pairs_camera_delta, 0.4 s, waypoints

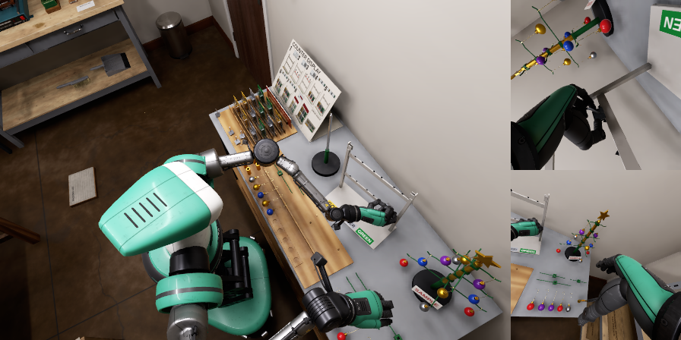R 254 335 779, 13 50 86, 98 -17 -5, 96, tips 15 -12 123, 21 106 124, 4 106 125, -13 107 122, -28 104 102. L 497 133 1172, 77 -51 39, -64 -61 46, 9, tips 18 -30 107, 18 -63 108, 6 -44 64, -10 -42 58, -22 -41 52. Base. Camera 1301, -13 -50 -86

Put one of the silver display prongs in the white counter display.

R: position x=+0 y=+0 z=+0 | L: position x=+2 y=+0 z=+3 rotation rx=-0.3 ry=+0.3 rz=-0.1 grip=-9 thumb thumb_x=+0 thumb_y=-5 thumb_z=-2 index index_x=+1 index_y=+5 index_z=-2 middle middle_x=+0 middle_y=+0 middle_z=+0 ring ring_x=+0 ring_y=+0 ring_z=+0 little little_x=+0 little_y=+0 little_z=+0
